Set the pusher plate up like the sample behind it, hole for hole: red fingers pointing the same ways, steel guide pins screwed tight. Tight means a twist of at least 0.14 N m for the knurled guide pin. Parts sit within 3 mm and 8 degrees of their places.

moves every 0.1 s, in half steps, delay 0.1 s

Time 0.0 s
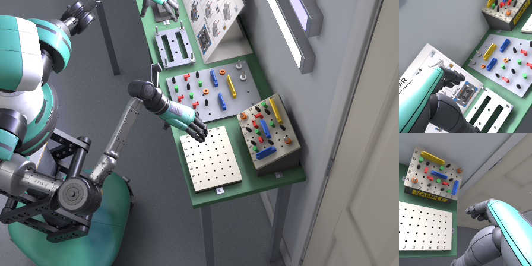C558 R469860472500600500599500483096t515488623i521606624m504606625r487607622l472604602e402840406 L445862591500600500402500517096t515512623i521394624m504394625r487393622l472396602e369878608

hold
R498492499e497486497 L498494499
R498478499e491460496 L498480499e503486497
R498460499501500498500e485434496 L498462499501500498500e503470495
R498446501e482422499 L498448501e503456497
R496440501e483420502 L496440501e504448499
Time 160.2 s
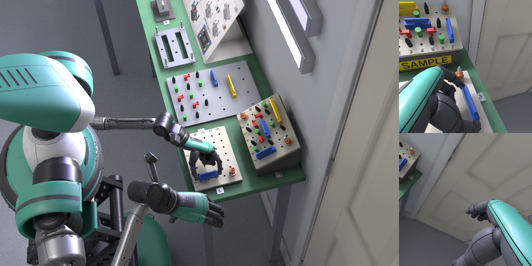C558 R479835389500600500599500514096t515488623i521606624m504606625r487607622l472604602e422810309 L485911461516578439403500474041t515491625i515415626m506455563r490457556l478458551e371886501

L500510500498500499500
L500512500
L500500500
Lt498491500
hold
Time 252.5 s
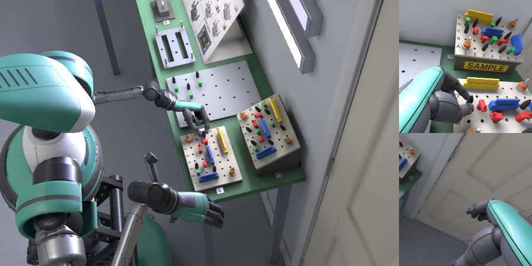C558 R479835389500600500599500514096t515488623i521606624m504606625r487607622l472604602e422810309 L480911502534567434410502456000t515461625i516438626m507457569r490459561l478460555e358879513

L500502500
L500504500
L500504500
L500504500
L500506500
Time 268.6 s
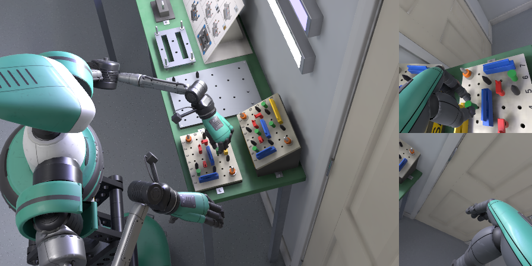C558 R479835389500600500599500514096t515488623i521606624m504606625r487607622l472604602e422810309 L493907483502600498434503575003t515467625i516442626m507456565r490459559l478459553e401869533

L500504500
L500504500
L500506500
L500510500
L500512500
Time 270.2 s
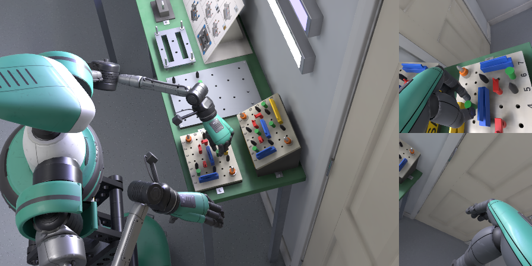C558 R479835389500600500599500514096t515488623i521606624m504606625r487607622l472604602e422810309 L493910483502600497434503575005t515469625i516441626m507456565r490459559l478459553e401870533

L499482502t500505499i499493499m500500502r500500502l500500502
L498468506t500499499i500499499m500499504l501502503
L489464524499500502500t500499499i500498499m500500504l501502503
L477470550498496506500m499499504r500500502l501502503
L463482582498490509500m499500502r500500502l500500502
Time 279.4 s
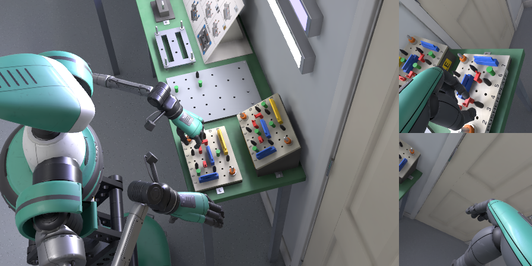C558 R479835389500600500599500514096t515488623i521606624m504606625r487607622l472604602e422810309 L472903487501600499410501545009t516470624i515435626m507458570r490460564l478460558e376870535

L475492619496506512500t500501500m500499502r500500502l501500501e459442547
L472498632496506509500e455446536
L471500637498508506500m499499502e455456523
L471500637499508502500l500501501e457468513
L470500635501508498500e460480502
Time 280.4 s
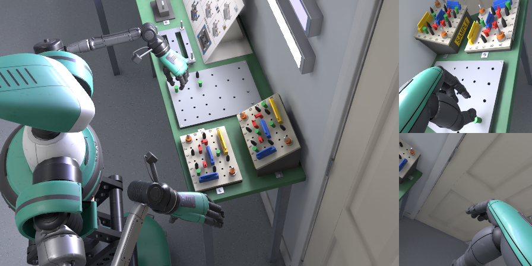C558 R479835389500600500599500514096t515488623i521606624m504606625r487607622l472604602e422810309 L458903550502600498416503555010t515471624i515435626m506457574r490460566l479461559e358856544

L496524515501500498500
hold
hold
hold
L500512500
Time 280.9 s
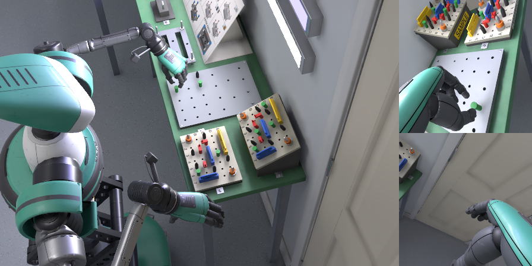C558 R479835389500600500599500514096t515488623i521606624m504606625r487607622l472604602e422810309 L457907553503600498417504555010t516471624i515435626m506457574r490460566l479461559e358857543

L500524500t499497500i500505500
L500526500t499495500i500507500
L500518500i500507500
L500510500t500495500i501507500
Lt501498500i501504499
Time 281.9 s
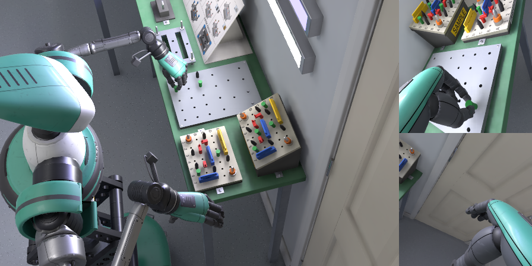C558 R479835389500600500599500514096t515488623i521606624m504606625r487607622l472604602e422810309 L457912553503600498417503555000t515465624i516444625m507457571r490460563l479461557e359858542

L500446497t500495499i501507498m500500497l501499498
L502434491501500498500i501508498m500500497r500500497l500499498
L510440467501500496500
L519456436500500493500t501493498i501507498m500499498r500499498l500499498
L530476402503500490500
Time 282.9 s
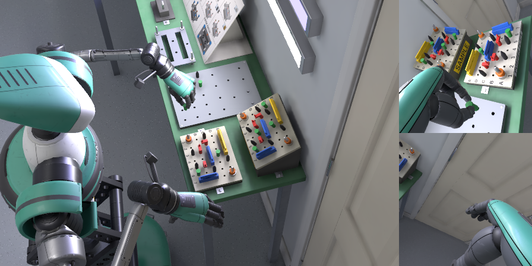C558 R479835389500600500599500514096t515488623i521606624m504606625r487607622l472604602e422810309 L468897518512599501417509555001t515466624i516444626m507456566r490458558l479459553e359858542

L544498367496500505500e583544483
L544498370497500508500e594556466
L541502380497500510500
L536510397497500510500
L524526433497500508500
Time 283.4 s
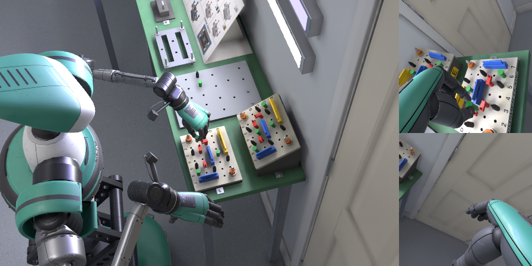C558 R479835389500600500599500514096t515488623i521606624m504606625r487607622l472604602e422810309 L478897486506600500416505554001t515466624i516444626m507456566r490458558l479459553e380869537

L511542468
L502548491
L498540499
L500522500
L502508501
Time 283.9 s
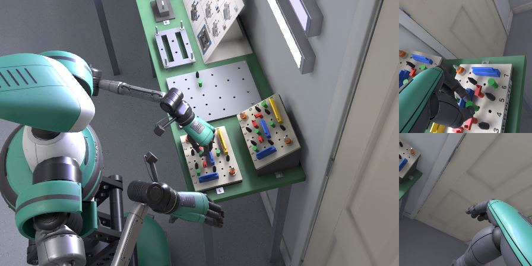C558 R479835389500600500599500514096t515488623i521606624m504606625r487607622l472604602e422810309 L480907480503600499416503554001t515466624i516444626m507456566r490458558l479459553e385874531

L500502500t502493498
hold
hold
L501500498497500498500
L505500496495500496500
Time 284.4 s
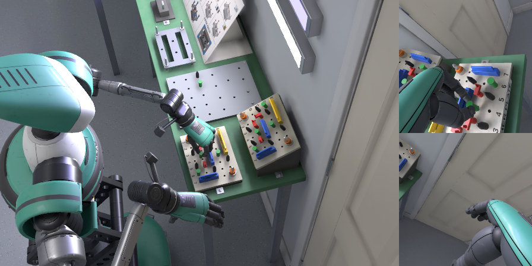C558 R479835389500600500599500514096t515488623i521606624m504606625r487607622l472604602e422810309 L480907480503600499416504554001t516466624i516444626m507456566r490458558l479459553e385874531

L504502498
L501504498
L500506500
L500504500
L500506500
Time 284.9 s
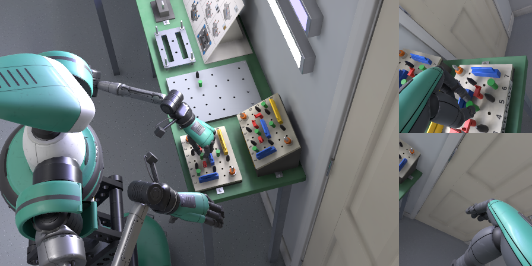C558 R479835389500600500599500514096t515488623i521606624m504606625r487607622l472604602e422810309 L481908479505600497416506554001t516466624i516444626m507456566r490458558l479459553e384874530

L500510500
L500498500
hold
hold
hold
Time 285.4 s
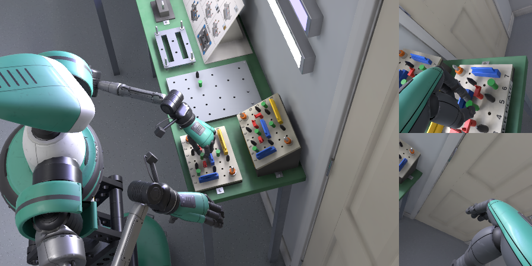C558 R479835389500600500599500514096t515488623i521606624m504606625r487607622l472604602e422810309 L481908479505600497416506554002t516466624i516443626m507456566r490458558l479459553e384874530

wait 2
L500498500
L500496500
L499494502501500498500
L498496503
L499500502501500498500
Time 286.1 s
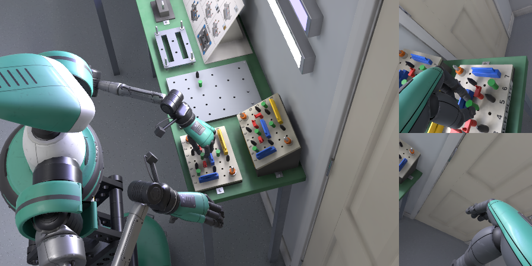C558 R479835389500600500599500514096t515488623i521606624m504606625r487607622l472604602e422810309 L481908479505600497416506554003t516467624i516442626m507456566r490458558l479459553e384874531

hold
L500500500
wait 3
L500502500
hold
L500502500
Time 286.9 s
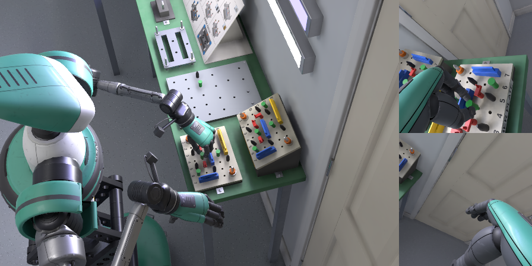C558 R479835389500600500599500514096t515488623i521606624m504606625r487607622l472604602e422810309 L481908480506600498416506554003t516467624i516442626m507456566r490458558l479459553e384874531

L500502500
L500504500
hold
L500504500
L500504500
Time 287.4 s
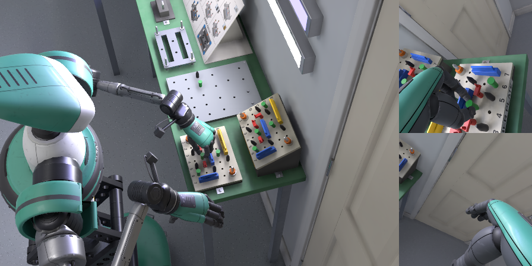C558 R479835389500600500599500514096t515488623i521606624m504606625r487607622l472604602e422810309 L481909479506600498416506554003t516467624i516442626m507456566r490458558l479459553e384874531

L500506500
L500506500
L500508500
L500506500
L500504500
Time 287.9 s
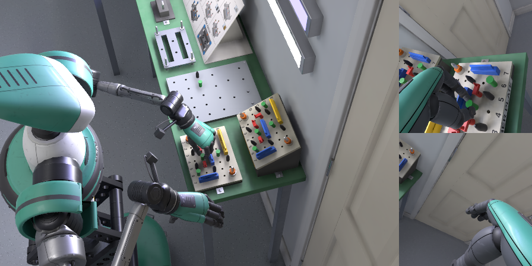C558 R479835389500600500599500514096t515488623i521606624m504606625r487607622l472604602e422810309 L481910480506600498416506554003t516467624i516442626m507456566r490458558l479459553e384874530

Lt500492498
hold
L500500500
hold
hold
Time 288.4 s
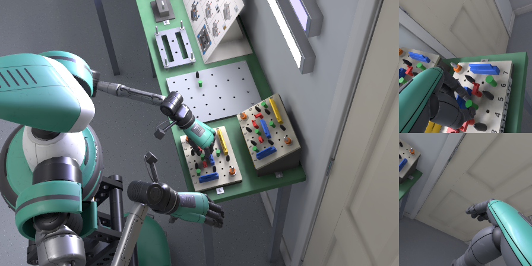C558 R479835389500600500599500514096t515488623i521606624m504606625r487607622l472604602e422810309 L481911480506600498416506554003t515468625i516443626m507456566r490458558l479459553e383874530

hold
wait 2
L500500500500502500500t500496499i500504499
L500500500500504500500t501500500i500501500
Lt500501500i500499500
L499500502t500502500i500498500
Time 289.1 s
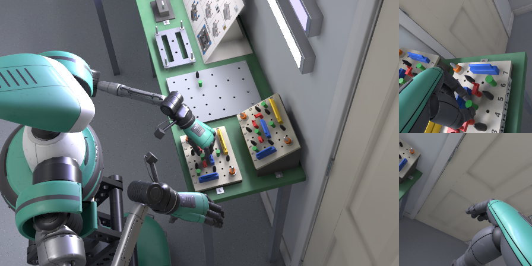C558 R479835389500600500599500514096t515488623i521606624m504606625r487607622l472604602e422810309 L481911479506600497417506555004t515468625i516442626m507456566r490458558l479459553e384874531

L496498502t500502500i500498500
L496496502t500503500i500497500
L497482500t500504500i499493500m500500502r500500502l500501502
L499468504t500499499i500497499r500502503l500501504
L499460522499500502500i499498499m500502505r500503504
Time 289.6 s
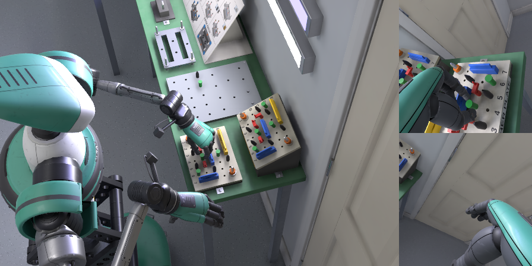C558 R479835389500600500599500514096t515488623i521606624m504606625r487607622l472604602e422810309 L480910480506600497417506556010t515472625i516438626m507456566r490458558l479459553e383874531

L499464547498502506500t500498500r500502503l500500503
L497478583498506509500m500501504r500500502l500500502
L497490616499508512500r500500502
L494498634497510513500m500500502r500500502e486454545
L496500638497512510500m500500502r500500502l500501501e490460536
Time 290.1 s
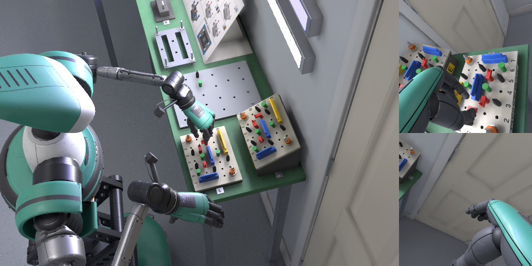C558 R479835389500600500599500514096t515488623i521606624m504606625r487607622l472604602e422810309 L480903495501600496419503558009t515471625i515436625m507457572r490461563l478460558e383866540

L494500636498512506500e494466528
L494500636499512504500m499499501r500499502l501501502
L492500635500512503500m499499501r500499501l501500501
L492500635501514498500
L491500637501514496500
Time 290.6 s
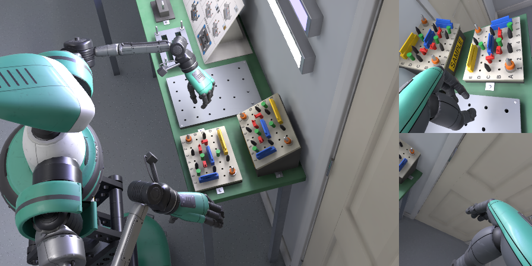C558 R479835389500600500599500514096t515488623i521606624m504606625r487607622l472604602e422810309 L478902530495600495425499567009t515471625i515436625m506457573r490460566l479461560e381858547

L492500635502512494500
L492504630504510491500
L491510617504508491500
L494520584505506494500
L496524548504502495500
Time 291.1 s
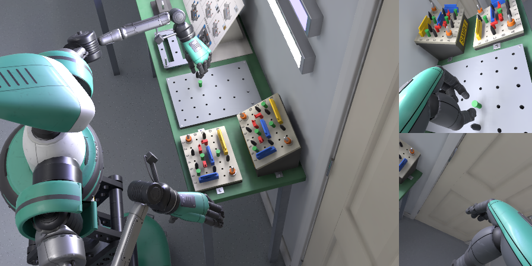C558 R479835389500600500599500514096t515488623i521606624m504606625r487607622l472604602e422810309 L476903563501600496432503574009t515471625i515436625m506457574r490460566l479460560e387853550

L499520517
hold
L500500500
hold
hold
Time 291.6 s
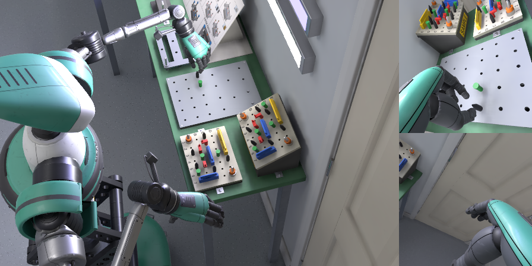C558 R479835389500600500599500514096t515488623i521606624m504606625r487607622l472604602e422810309 L475906570503600497433504574009t515471625i515436625m506457574r490460566l479460560e390854549

hold
L500512500
L501524498
L501534498
L500532500t499497500i500503500
L500528500t500494500i501505500
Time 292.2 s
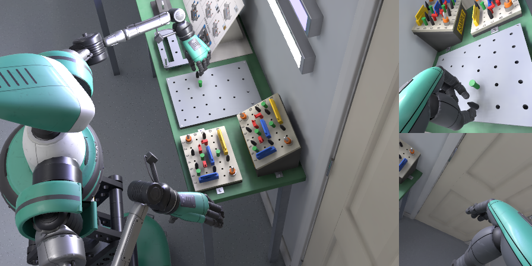C558 R479835389500600500599500514096t515488623i521606624m504606625r487607622l472604602e422810309 L476911570503600497433504574009t515471625i515436625m506457574r490460566l479460560e391855548

L500518500
L500510500t500495500i501505500
Lt500495500i500505500
Lt500497499i500502499
Lt501493497i501506497m500500498r500499498l500500498
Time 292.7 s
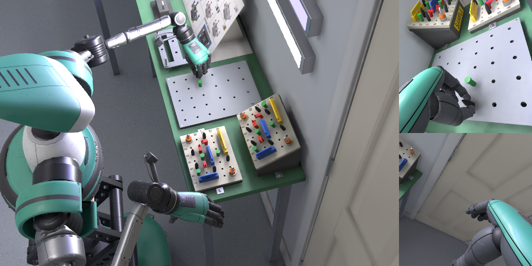C558 R479835389500600500599500514096t515488623i521606624m504606625r487607622l472604602e422810309 L476915570503600498433504574001t515465625i516441626m506457574r490460566l479460560e392856547

L500498500m501500497r500500497
L500486500t500492498i501507498l500500497
L500470500m500500497r500500497
L500452497m500500497r500500497l500500498
L502444491t501493498i501508498m500500497l500500498
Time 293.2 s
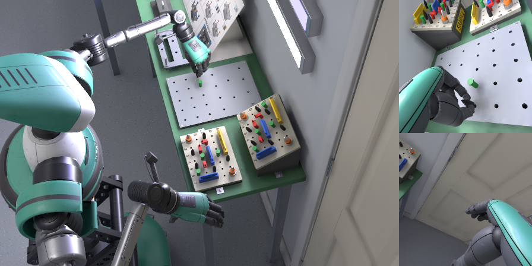C558 R479835389500600500599500514096t515488623i521606624m504606625r487607622l472604602e422810309 L476911570503600498433504574000t515464624i516441625m506456570r490460562l479460556e391856548

L505454466m500500497r500500497l500499498
L513472437
L518488403i501507498m500500497r499499498l500499498
L523496381
L524498370
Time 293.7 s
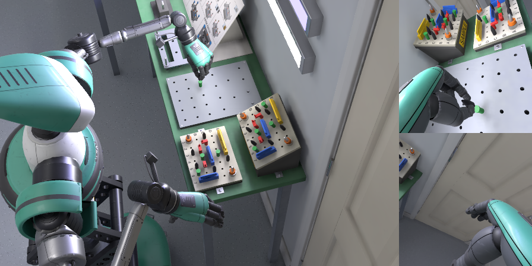C558 R479835389500600500599500514096t515488623i521606624m504606625r487607622l472604602e422810309 L479903555503600498433503574000t515464625i516442626m507456566r490459559l478459553e386855549

L525498368e500518487
L525500368
L526500367
L526502367
L525502371
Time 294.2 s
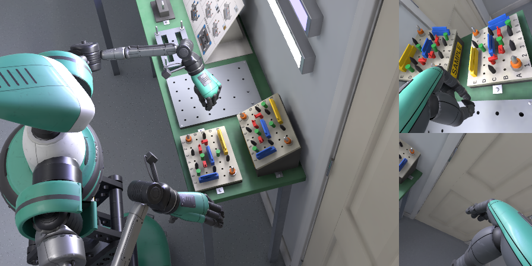C558 R479835389500600500599500514096t515488623i521606624m504606625r487607622l472604602e422810309 L485903521502600498433503574000t515464624i516442626m507456565r490459558l478459553e386860545

L524512383
L521522400
L513530434
L504530468
L500520490
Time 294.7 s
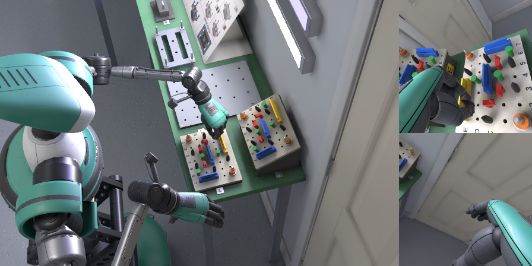C558 R479835389500600500599500514096t515488623i521606624m504606625r487607622l472604602e422810309 L490908497502600498433503574000t515464624i516442626m507456565r490459558l478459553e394868537

Lt501495499i500505499m500500501r500499500
Lr500499501l501500501
Lm500500502
hold
L500500503497500500500
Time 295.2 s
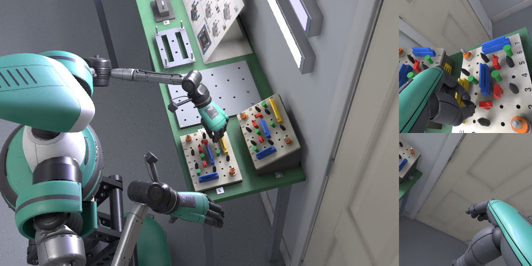C558 R479835389500600500599500514096t515488623i521606624m504606625r487607622l472604602e422810309 L490910496503600498433503574000t515464625i516441626m507456567r490458559l479459554e394869536

L500502503494500501500
L499506502
L500506500
L500504500
L500504500
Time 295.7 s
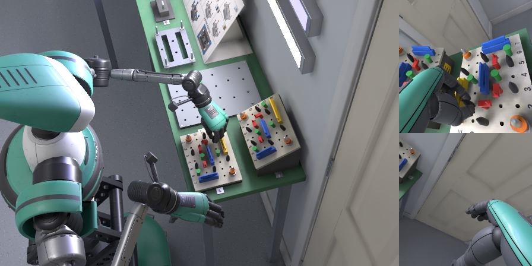C558 R479835389500600500599500514096t515488623i521606624m504606625r487607622l472604602e422810309 L490911496502600495433505574001t515464625i516441626m507456567r490458559l479459554e393869536

L500506500
L500510500
L500510500
hold
hold
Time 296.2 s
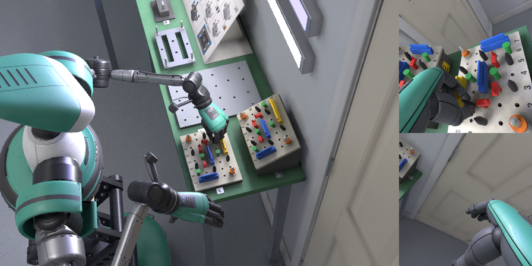C558 R479835389500600500599500514096t515488623i521606624m504606625r487607622l472604602e422810309 L490913496502600495433505574001t515464625i516441626m507456567r490458559l479459554e393869535

hold
L499502502500502500500t500497499i500503499
L500502500500504500500t501500500i500501500
L500500500t500501500i500499500
Lt500502500i500498500
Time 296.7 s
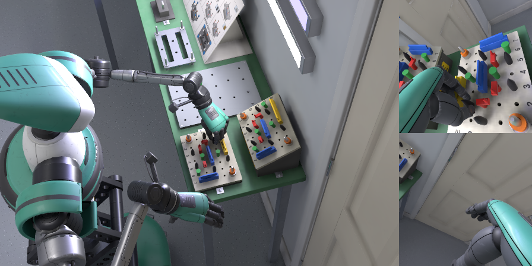C558 R479835389500600500599500514096t515488623i521606624m504606625r487607622l472604602e422810309 L490913496502600495434505575002t515465625i516441626m507456567r490458559l479459554e393869535

Lt500502500i500497500
L500496500t500503500i499497500
L500480500t500505500i499496500m500500502r500500502l500500502
L499464502m500501503r500500503l500501504
L500454507t500502499i500498499m500501504
L497454520499498504500i500500499m500501503r500500502l500502503
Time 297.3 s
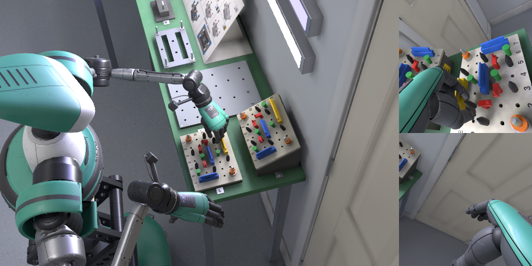C558 R479835389500600500599500514096t515488623i521606624m504606625r487607622l472604602e422810309 L490910496502600495434505575009t515470625i515436626m507456569r490458561l479459556e394869536

L492466557498498509500t500501500i500498500r500500502l500501502
L485486592497496513500i500498500m499500502
L480498618499492512500r500500502
L477500629500490510500m500499502r500501501
L476498633501490506500r500501501
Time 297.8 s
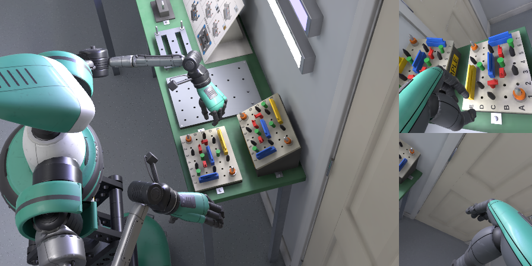C558 R479835389500600500599500514096t515488623i521606624m504606625r487607622l472604602e422810309 L487903513496600494432501573011t515472625i515435625m506457573r490458564l478461559e392863542

L476498633502490501500r500501501
L473500631505490496500
L473500628506490492500
L477504613506492489500
L481508591504496488500
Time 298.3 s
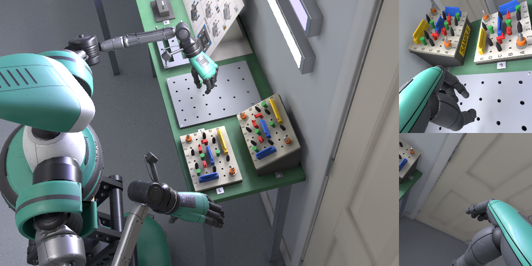C558 R479835389500600500599500514096t515488623i521606624m504606625r487607622l472604602e422810309 L481903546497600496425501567012t515472625i515434625m507456574r490460566l478461559e385856548

L490520553503498492500
L497526520
L500522503503500500500
L500508500
hold
